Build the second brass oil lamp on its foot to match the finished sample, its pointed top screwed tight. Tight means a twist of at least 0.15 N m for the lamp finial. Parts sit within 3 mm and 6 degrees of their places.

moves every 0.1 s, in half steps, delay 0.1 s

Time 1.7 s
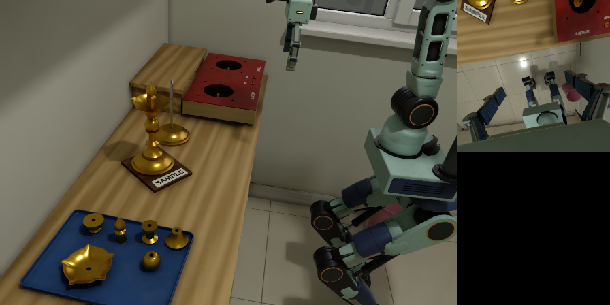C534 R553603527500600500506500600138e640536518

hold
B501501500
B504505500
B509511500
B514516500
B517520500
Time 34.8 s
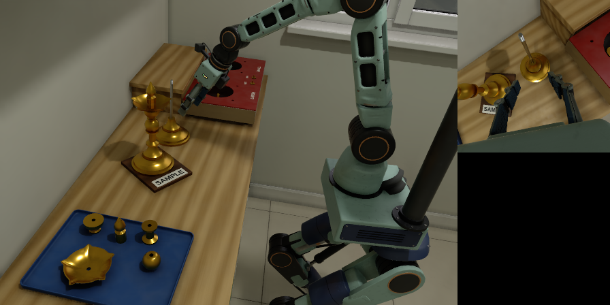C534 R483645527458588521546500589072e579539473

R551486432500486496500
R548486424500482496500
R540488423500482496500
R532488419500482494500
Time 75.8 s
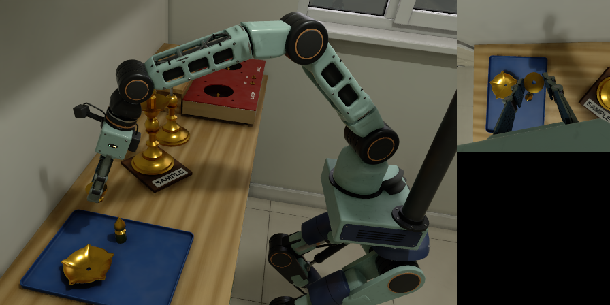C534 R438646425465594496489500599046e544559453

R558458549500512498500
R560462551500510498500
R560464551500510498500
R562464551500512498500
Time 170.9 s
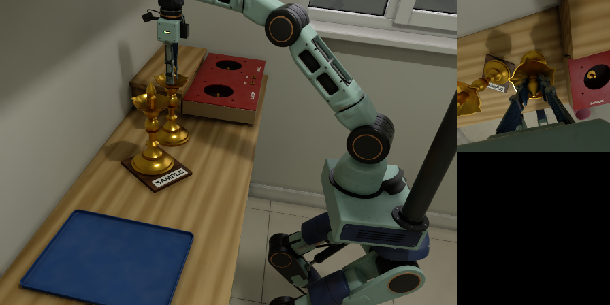C534 R466627537501600500514500599025e542567497

hold
hold
R500500500500500500500
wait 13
R500500500500518500500
R500500500500550500500
R500500500500572500500
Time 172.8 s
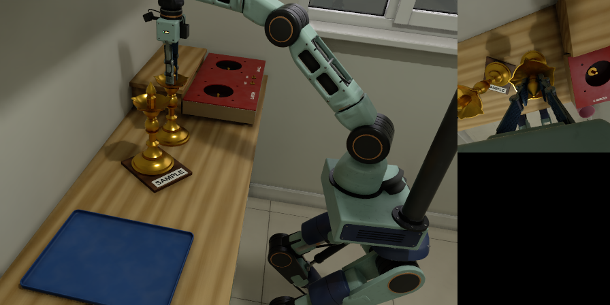C534 R466627537501600500524500597025e542567497

R500500500500578500500
R500500500500576500500
R500500500500578500500
R500500500500578500500
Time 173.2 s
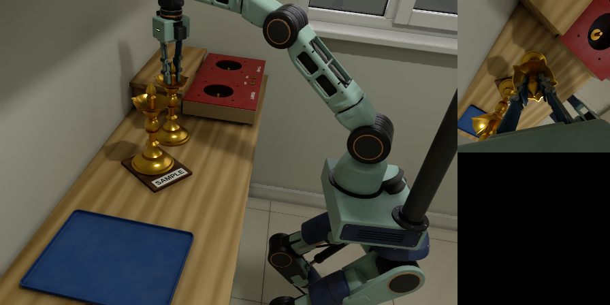C534 R466627537501600500574500567025e541568496

R500500500500578500500
R500500500502576500500
R500500500502578500500
R500500500502578500500
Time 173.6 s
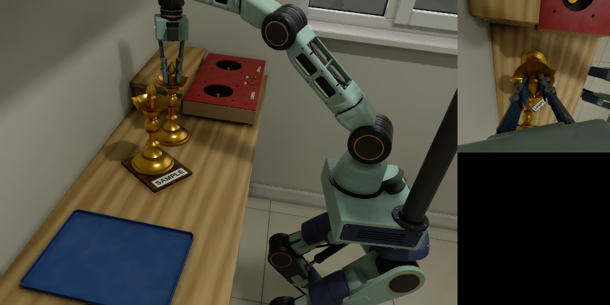C534 R466627537500600499599500513025e540568494

R500500500502578500500
R500500500502578500500
R500500500502576500500
R500500500502576500500
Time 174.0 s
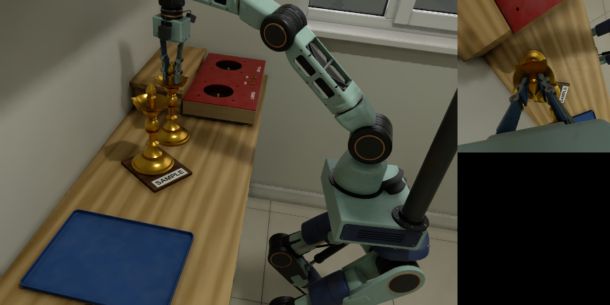C534 R465627537500600499592500461025e540568492

R500500500502578500500
R500500500502580500500
R500500500502578500500
R500500500502578500500
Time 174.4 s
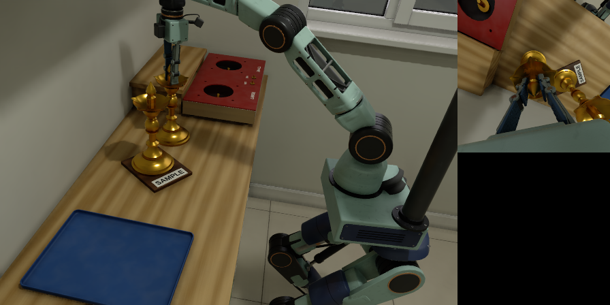C534 R465627537500600499548500412025e539568491

R500500500502578500500
R500500500502578500500
R500500500502560500500
R500500500502528500500
